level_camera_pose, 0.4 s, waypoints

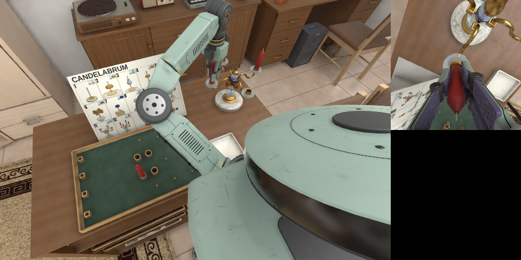R 82 541 640, 2 100 2, 78 -1 -62, 17. Base. Camera 763, 1 83 55, 100 -2 0
R520635410502600502578499438017 B500500500

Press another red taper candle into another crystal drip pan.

R521638410502600502578499438012
